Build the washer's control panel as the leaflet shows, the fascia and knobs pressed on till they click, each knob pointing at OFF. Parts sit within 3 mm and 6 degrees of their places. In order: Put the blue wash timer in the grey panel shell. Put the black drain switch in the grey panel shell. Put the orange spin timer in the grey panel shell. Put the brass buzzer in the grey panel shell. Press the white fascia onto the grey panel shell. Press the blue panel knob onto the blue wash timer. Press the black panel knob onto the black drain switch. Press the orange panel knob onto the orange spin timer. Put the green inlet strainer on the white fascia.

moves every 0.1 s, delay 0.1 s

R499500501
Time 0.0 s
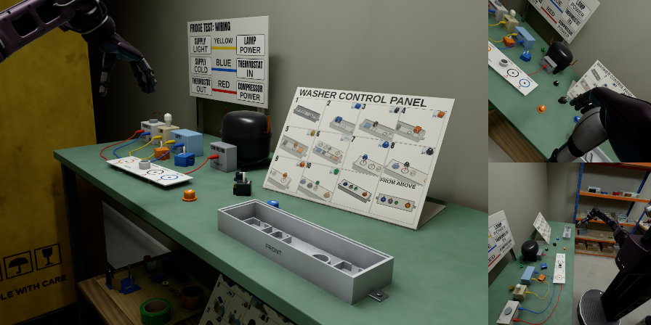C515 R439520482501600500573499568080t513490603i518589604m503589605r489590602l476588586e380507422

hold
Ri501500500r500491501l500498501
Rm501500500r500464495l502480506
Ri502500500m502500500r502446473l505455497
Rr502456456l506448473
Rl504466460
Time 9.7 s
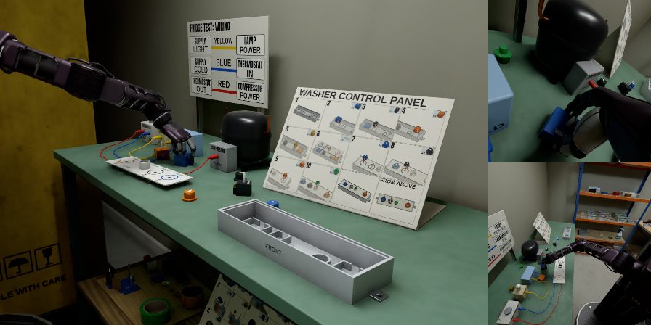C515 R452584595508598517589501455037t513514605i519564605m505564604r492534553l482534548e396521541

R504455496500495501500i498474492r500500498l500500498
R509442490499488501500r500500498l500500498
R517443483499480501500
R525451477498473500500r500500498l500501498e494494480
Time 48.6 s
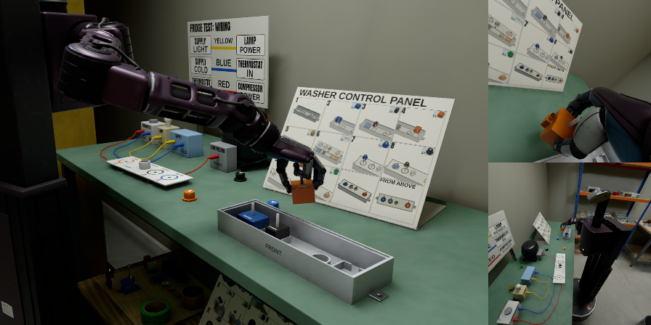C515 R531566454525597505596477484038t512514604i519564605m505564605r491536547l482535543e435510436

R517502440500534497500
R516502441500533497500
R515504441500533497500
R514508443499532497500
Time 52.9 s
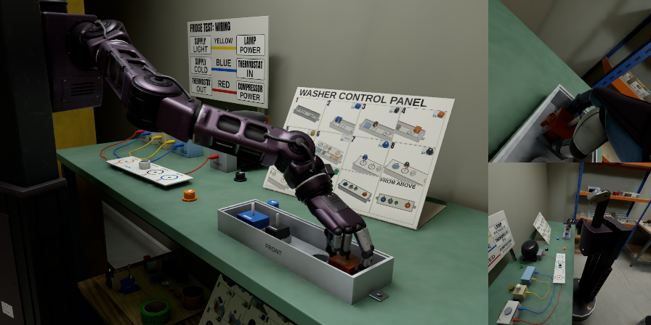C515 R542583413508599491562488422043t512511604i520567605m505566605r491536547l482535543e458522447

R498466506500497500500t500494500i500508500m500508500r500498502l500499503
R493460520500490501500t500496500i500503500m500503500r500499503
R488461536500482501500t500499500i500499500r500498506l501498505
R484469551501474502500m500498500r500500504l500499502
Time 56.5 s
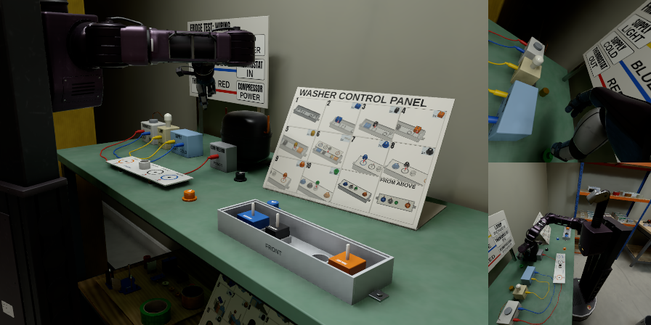C515 R465547630511599508487493599049t513508604i520570605m505570605r491534556l482533550e494500539

R470514559503492498500
R471521557503493498500
R475531553503494499500
R483542544503496499500
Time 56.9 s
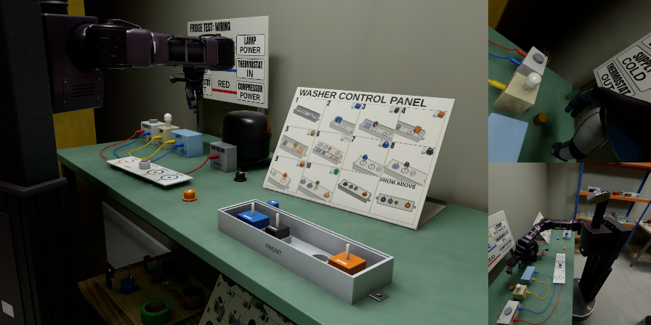C515 R451556657511599512475491596049t513508604i520570605m505570605r491534556l482533550e477506566

R490550533502498499500
R497544519502499499500e472525515
R502533510
R504517503
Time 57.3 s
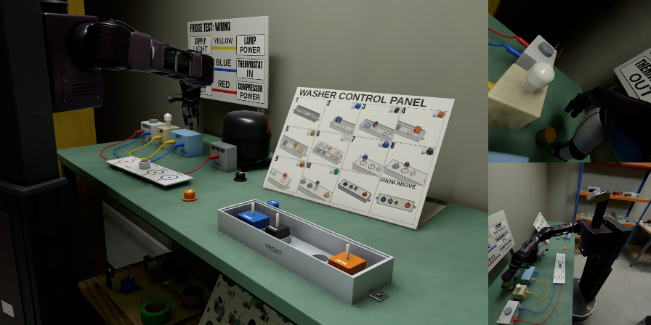C515 R448572667511598514472489595049t513508604i520570605m505570605r491534556l482533550e466515573

R502507500
hold
hold
hold
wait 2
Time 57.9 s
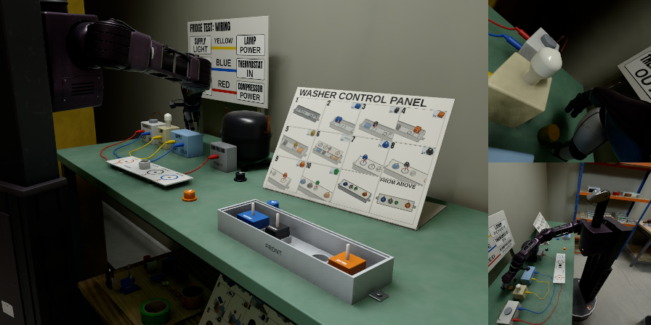C515 R449575667511598515472489595049t513508604i520570605m505570605r491534556l482533550e464518574

R499500498
hold
hold
hold
R498510500t500504500i500498500m500498500
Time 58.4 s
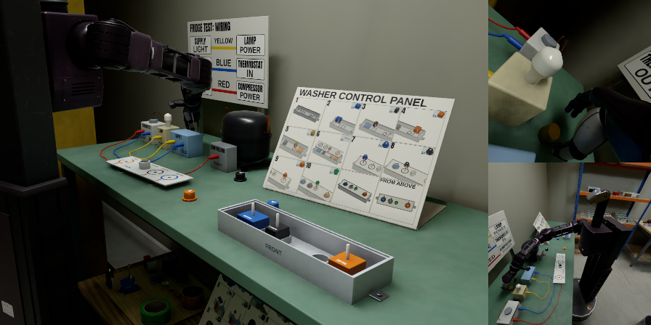C515 R449575667511598515472489595049t513508604i520570605m505570605r491534556l482533550e464518573

R498520501t501516499i499493500m500493499r500500498l500500499
R499523502t500507500i500497500m500497500r500499500l501500500
R500518502t501518497i499490499m500491498r500500498l500500498
R500510501t500493500i500502500m500502500r500500501l500500501
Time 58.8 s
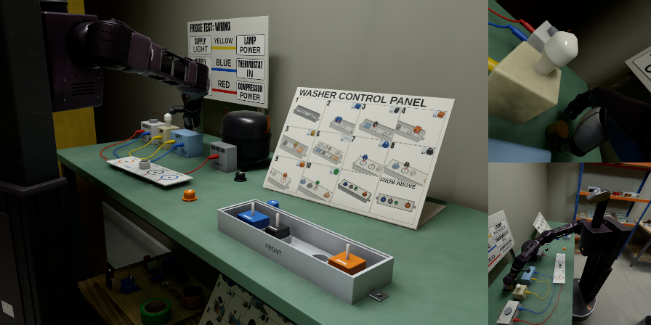C515 R449583667511598515472489595034t513518604i520565605m505566605r492534555l482533550e460523575

R499503500500500500500
Rt499488501m500505501
Rm500502501
hold
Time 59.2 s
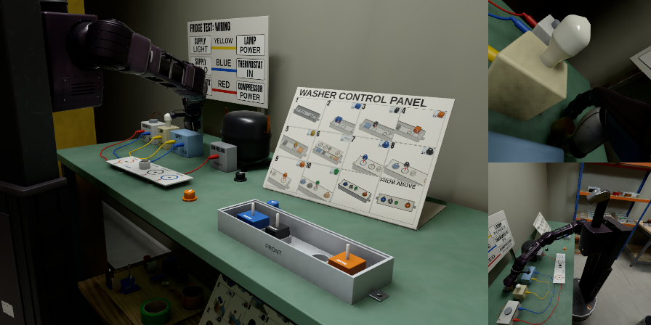C515 R449584668511598515472489595042t513512604i519567605m505567605r491534556l482533550e459524575

Rt500511500i500488500m500488500
R499500499t500505500i500497500m500497500
Rt501516498i500493499m500494498r500500498l500500498
R499501499t500504500i500495500m500495500r500499500l501500500
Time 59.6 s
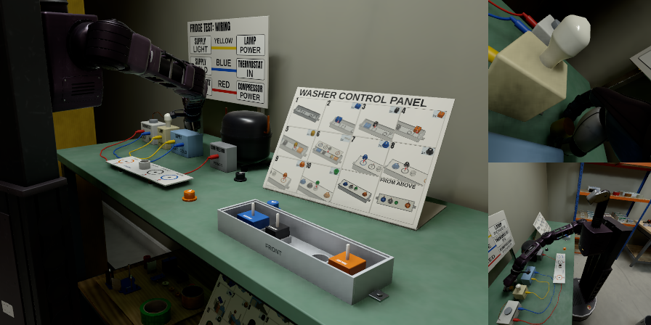C515 R449585668511598515472489595031t513518604i520561606m505562605r491534556l482533550e459524575

R499501500i500495500m500495500
R499501500i501500500m500499500r500500501
R500502499t501515496i499496499m500495498r500501499l500500499
R500502499t503528489i499490496m499489495r500500497l500500498
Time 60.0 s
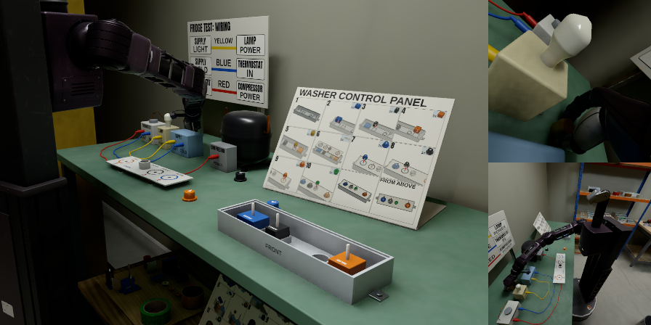C515 R449585668511598515472489595026t513520605i520558605m505560605r492533556l483533550e459524575

Rt504533485i498485495m499485494
Rt503530487i498484495r500500498l501500498
Rt503527488m500484494r500500498l501500498
R499500500t502521493i498488497m500487496r500500498
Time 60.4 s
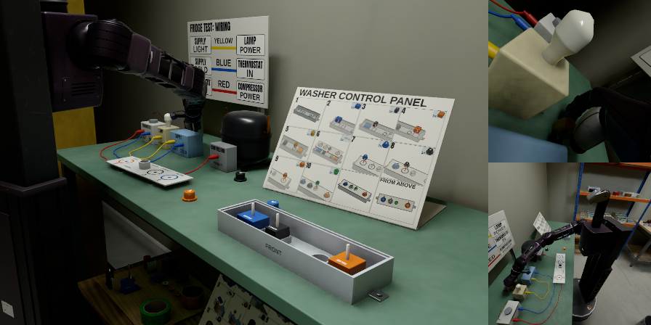C515 R450585667511598515472489595021t513525604i520557605m504560605r492534552l483533547e459524575

Rt501520493i499489497m501488496r500500498l500500498
Rt501518493i499490497r500500498l500500498
R499497500t501520493r500500498
R499484499t501522492i498489497r500500498l500500498
R500467495500499500500t501520493i498491497m499489496r500501498l500501498
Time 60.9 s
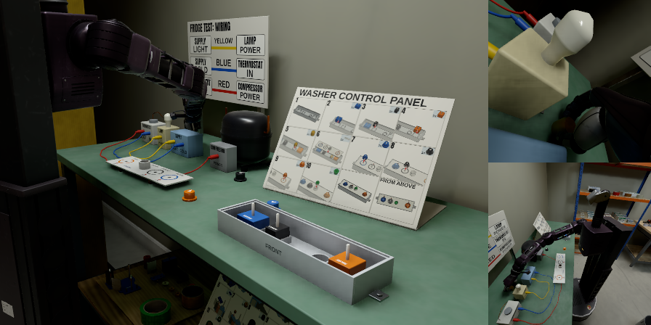C515 R450585668511598515472489595022t513524604i520557605m506560605r492533550l482533545e460523575

R503455483500496500500t501515495i499493498m499491497e536471485
R507453469500493501500t502518495i499492498m499490497e546469474
R512462454499490502500t502521493i499491498m500488496r500501499l500501499
R516473443498488502500t503524491i498489497m500487495
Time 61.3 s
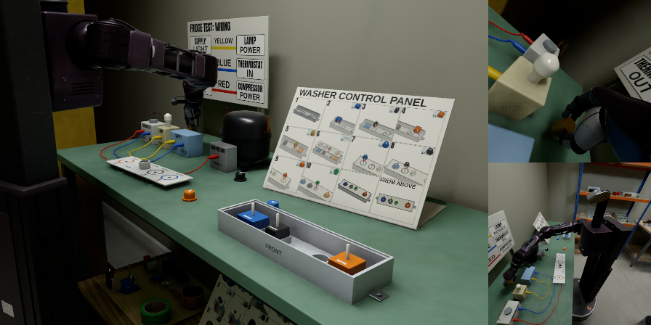C515 R451570662510598516468488594022t513523604i520556605m505560605r492534548l482534543e472514569

R517482437498489502500
R518487435499490501500t502522492m500487496r499501499l500501500
R518492434499492501500i499490497
R518495434499493501500e526492439
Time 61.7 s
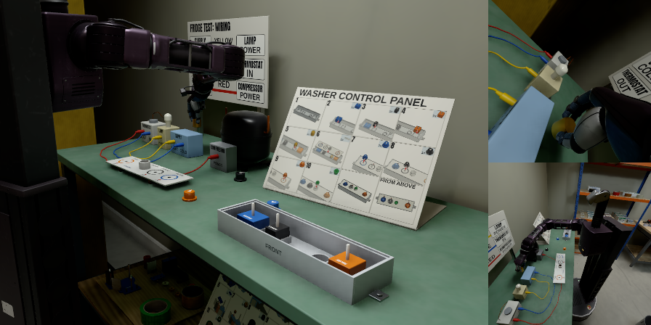C515 R459561634506599516453489588022t513524604i520556605m505560605r492535547l482535543e493509541

R517498435499494501500e520493438
R517498435499495501500e515493435
R517499434499496501500t502520493i498491498m500488496r500501500e509494434
R517499435500496501500
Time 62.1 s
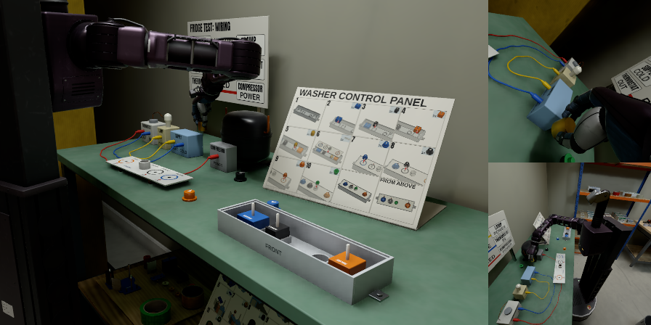C515 R466560608504599516447488584022t513524604i521556605m505560605r491536547l482535543e499506515

R517500435i498492498m500489496
R518501436t502519493
R519502436500501500500t502518494
R520503436501503500500
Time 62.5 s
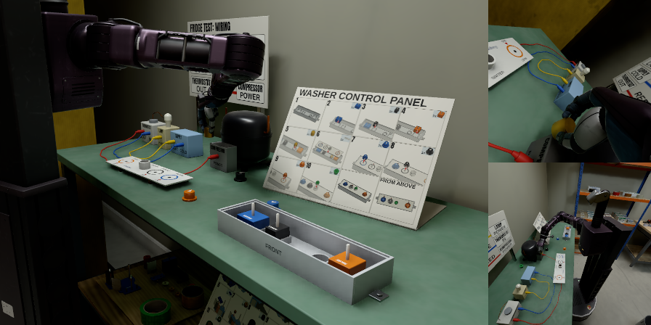C515 R473560581503598517445487582022t513524604i520556605m505560605r491536547l482535543e495503488

R520503435501505500500i499493498m500490496
R520503435501508500500
R521502436501511499500e461486443
R522502436501513498500t501518494
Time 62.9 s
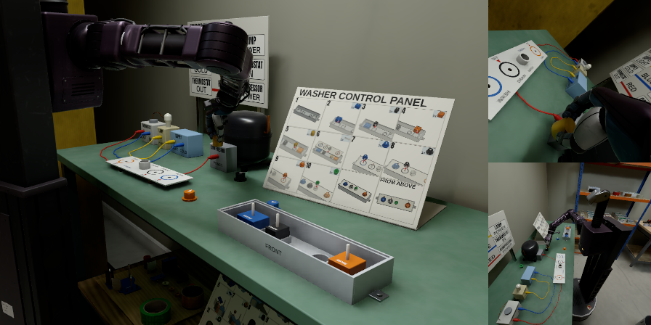C515 R482561555505598519452486587022t513524604i520556605m505560605r491536547l482535543e482497462

R522502437502515498500
R523503437502518498500t501519493i499492497m500489496
R523503439502520497500
R522504439502522497500t501518494i499493498m500490497
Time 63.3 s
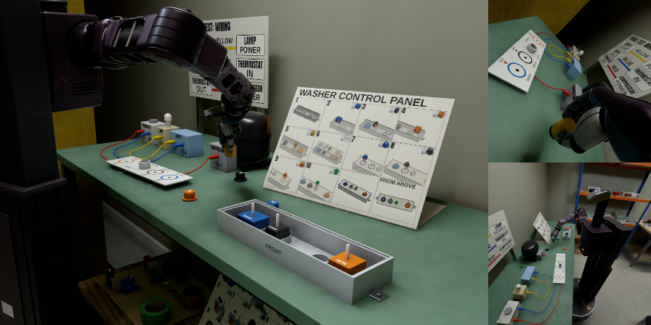C515 R492562529512597520473484595022t513524604i520556605m506560605r491536547l482535543e461495445

R523504440502524497500t501514495i499495499m499491497
R524504441502527496500t501516495
R525504440501528495500i499494499
R525505440500529495500t501519494i499492498m500489496
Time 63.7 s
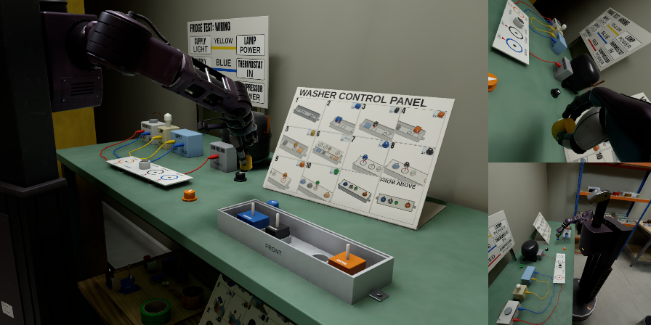C515 R502563503524595517507480598022t513524604i520556605m505560605r491536547l482535543e441499437

R525505440500530495500t501522492i499491497m500488495
R525504441500530494500t502524491i499490497m500486495
R525504441499530494500t501523491m500487495
R525504441498531494500i498491498
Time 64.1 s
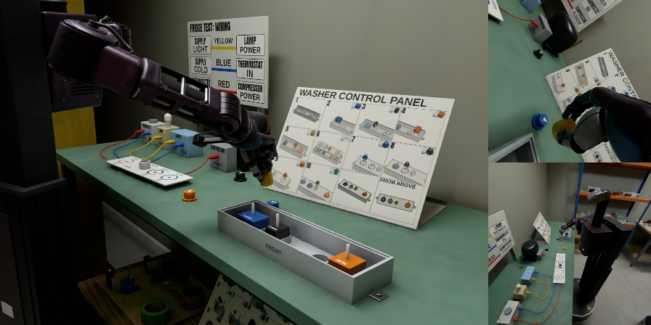C515 R513565477536593506544478587021t513524604i520555605m505560605r491536547l482535543e430502435

R525504442498532494500t501522492i498492498
R525504443497533494500
R524504447497533495500t502521493i499493498m500488496
R523504451496533495500t501520493e538469508
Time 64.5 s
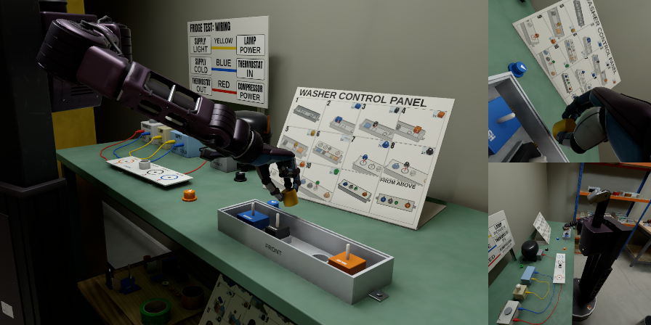C515 R523567451541590485576475560020t513524604i520555605m505560605r491536547l482535543e433497435

R522509455495531495500t501519493i499494498m500489496
R520515459495529496500t501518494
R515518472496521497500t501517494i499495498
R509519486497512498500
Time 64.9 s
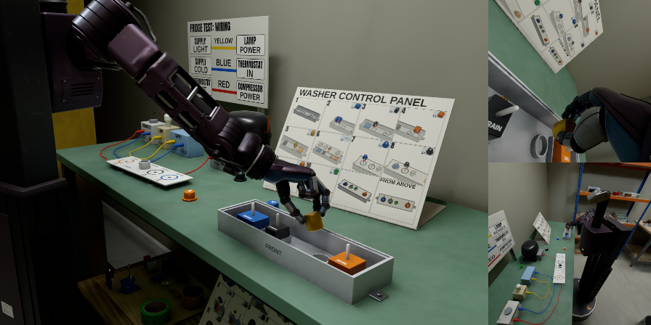C515 R531572431535587465593473525021t513524604i520555605m505560605r491536547l482535543e449492439

R504513496498506499500t501518493i499494498
R502505501499502500500t501520492i498493498m500487495
Rt501518494i498494499m500488496
Rt501515496i499496500m500490497
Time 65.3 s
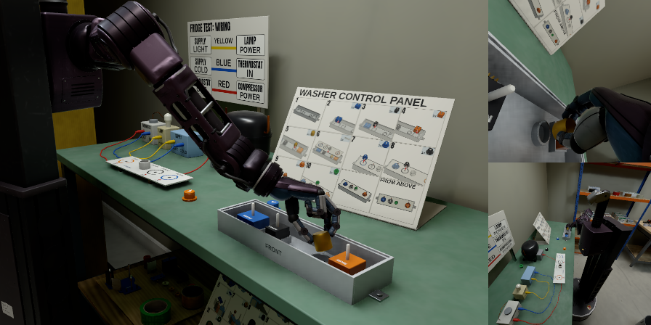C515 R533577428533586461594472518021t513524604i520555604m505560605r491536547l482535543e452494441

Ri499495499
hold
Rt501514496i499496499
R499499503t500512496i499497499m500491497
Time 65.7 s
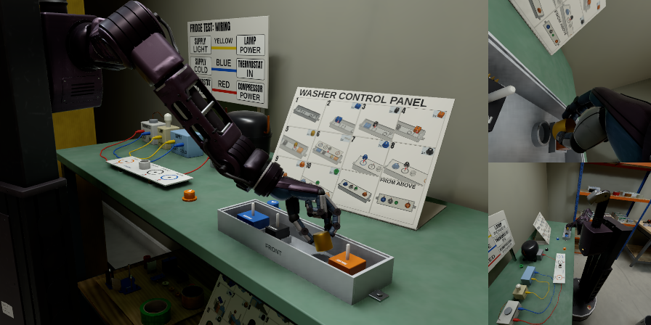C515 R533577428533586461594472519021t513524604i520555605m505560605r491536547l482535543e452494441

R499499504m500492497
R500499503
Rt501513496m500491497
Rt501516495i499495499m500490497
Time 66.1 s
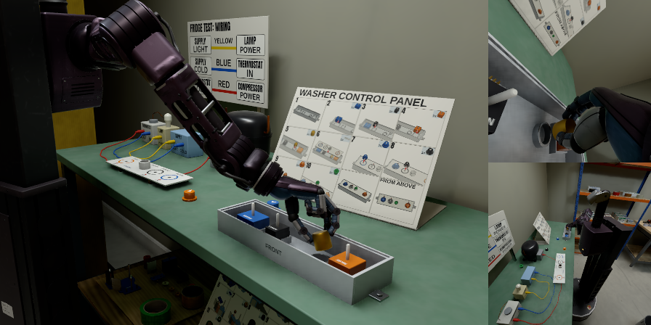C515 R533576429533586461594472519021t513524604i520556605m505560605r491536547l482535543e453494441

Rt501517494m500489496
R498499502501500501500t501518494i499494498
R497498504504499504500t501517494
R496501504504499506500
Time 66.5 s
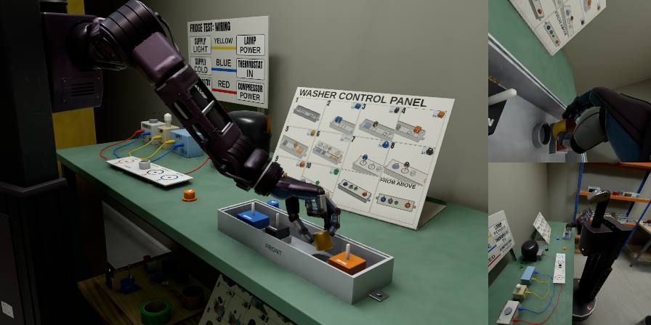C515 R533577429532587462595473518021t513524604i519555605m505560605r491536547l482535543e453493441

R497507503
R499512503501500501500t501517494
R500511502t501518494
R499507502
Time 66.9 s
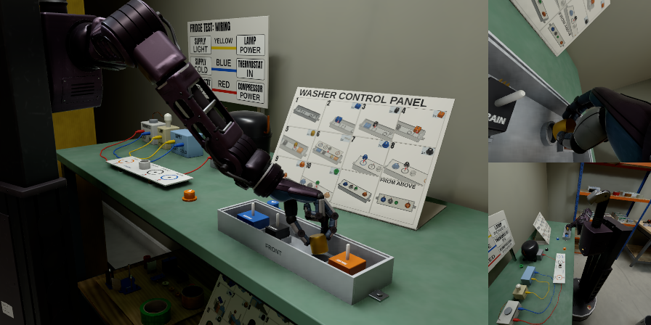C515 R532580430529589465595477518021t513524604i519555605m505560605r491536547l482535543e453495441

R497503504
R498500504502500502500
R500499502508500507500
R502499499513500511500
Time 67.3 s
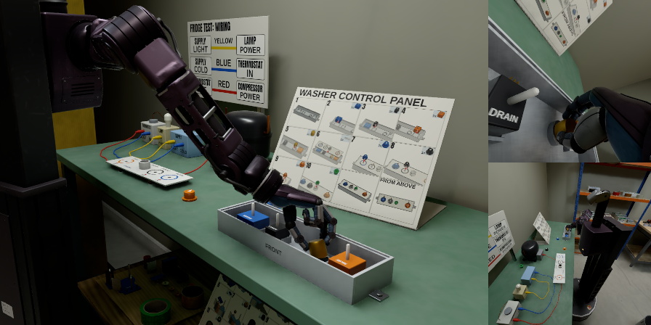C515 R531582430528590466596477518020t512525604i519555605m505561605r491536547l482535543e454496441

R503500497516500512500t502516495i499495499m500488496
R503500496514500511500
R502501497510500508500t502517494m500487496
R501502499506500505500t502516495m500488496
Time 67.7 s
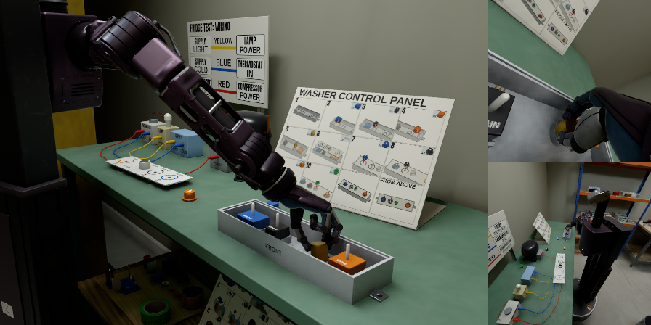C515 R533583429513598485598489515020t512525604i519555605m505561605r491536547l482535543e453498441

R501503500t501515495e495517499
R500503500e496514499
Ri500496499
hold
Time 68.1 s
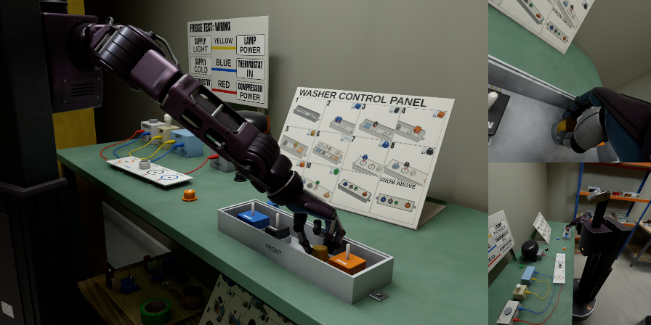C515 R533584428509599491599492514020t512525604i519555605m505561605r491536547l482535543e452504440

hold
R500498501t501512496i499497499m500491497
Rt500504499i500499500m500496499
R499497502t500499500i500501500m500501500
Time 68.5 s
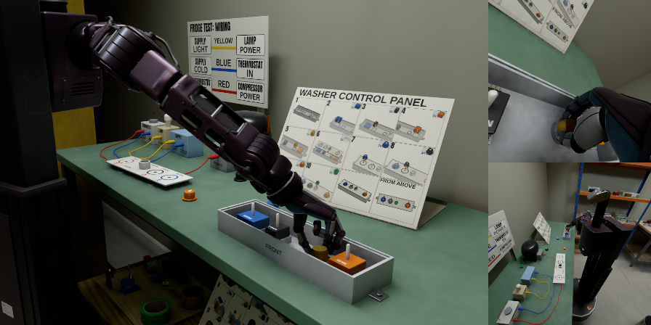C515 R533584428509599490599492514020t513525604i520555605m505561605r491536547l482535543e452503441

R499494502t500497500i500503500m500503500
R499481502500499500500t500496500i500505500m500505500
R497469506500497500500t500492500i500507500m500506500r500500502l500500502
R488466519500491500500m500502500r500498505l501498504
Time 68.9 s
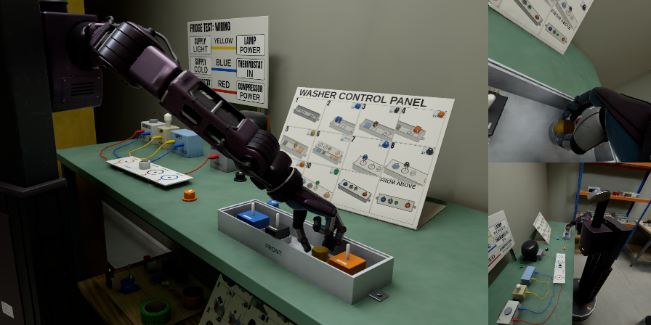C515 R533579428509599490599492515028t513521604i520559605m505565605r491536547l482535543e451498440

R479470533501483499500m500498500r500499503l501497504
R471479545501475499500r500498505l501498504
R467488552502470500500r500500503l500500502e469504491
R466495556502467501500l500500502e474511493
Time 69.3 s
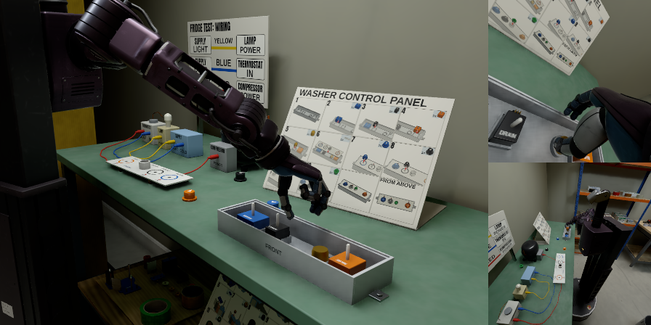C515 R524569443512599494591491540036t512515604i520563605m505564605r491534552l482533548e439492436

R466499556502466501500r500500502e479513495
R466501555502466501500l500500501e487514497
R466502555502466501500l500500501
R466503553502466501500
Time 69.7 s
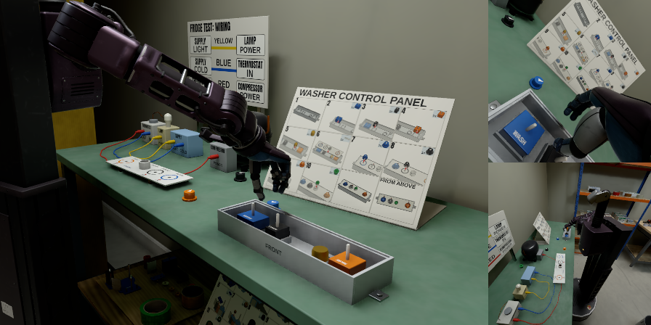C515 R510568466512599501564491577036t513515604i520563605m505564605r491534555l482533549e433495435

R466504553502466502500r500500501
R466504551501466502500
R466504551501466502500
R465504550501466502500e524502505
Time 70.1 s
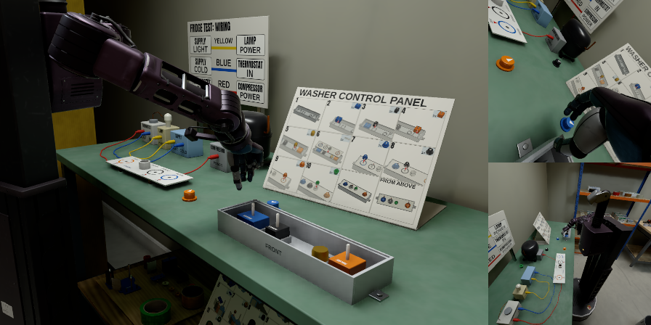C515 R496570487508599507522491597036t513515604i520563605m505564605r491534556l482533550e436499435

R465504548500466502500e529499508
R465504548500466502500e534501510
R465504548499466501500
R465504547499467501500
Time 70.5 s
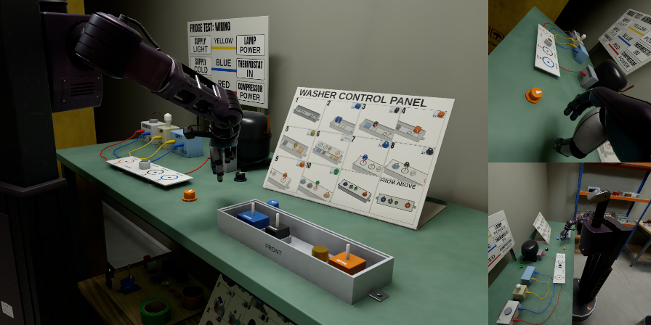C515 R481571507502600510475491596036t513515604i520563605m505564605r491534556l482533550e450498439

R465504546499467501500
R464503544499467501500
R463503543499467500500
R463503542498468500500
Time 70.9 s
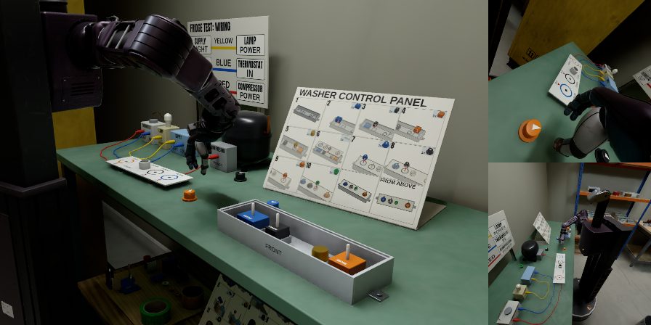C515 R466573525497600507434493575036t513515604i520563605m505564605r491534556l482533550e471499452

R463503542498467500500
R464503542499467499500
R463502542499467499500
R463500542499468499500e535507588
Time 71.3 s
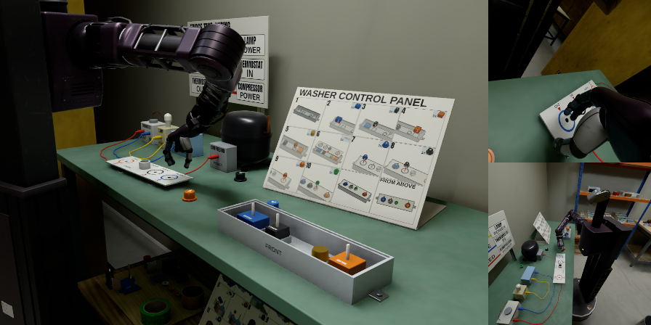C515 R450574541496600503407495537036t513515604i520563605m505564605r491534556l482533550e493503481

R464500541500468499500e523505593
R464499540500467499500
R463497539500467499500
R463495537500468499500
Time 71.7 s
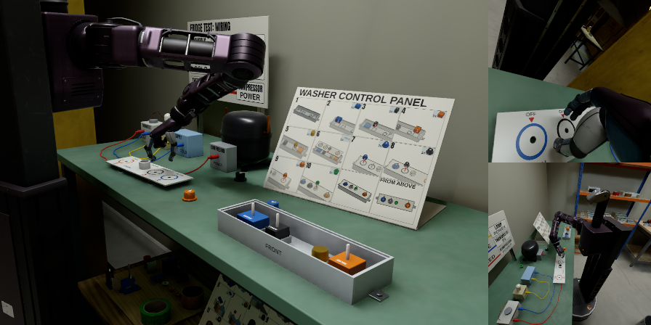C515 R435574557497600500400497492036t513515604i520563605m505564605r491534556l482533550e499505520

R466495534500470499500
R474498526500477499500e480501558
R482501518501484499500e483499540
R490502509501492499500e491501519
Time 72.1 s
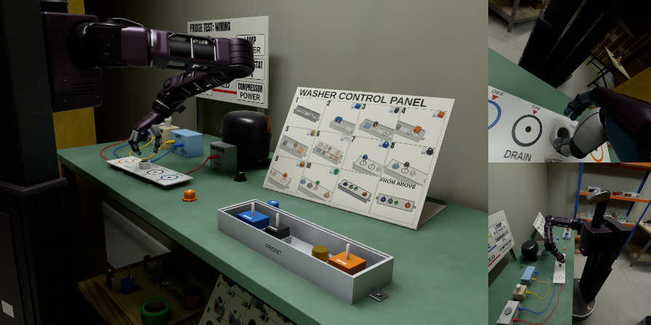C515 R423573569499600499411498455036t513515604i520563605m505564605r491534556l482533550e491506545

Re497501506
hold
R499499500500500500500
R499499500
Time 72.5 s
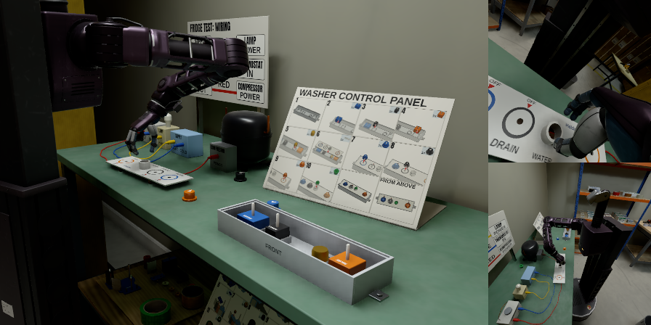C515 R422574570499600499413499451036t513515604i520563605m505564605r491534556l482533550e490506547

hold
R500505499t500494500i500506500m500505500
R501515499
R501520499
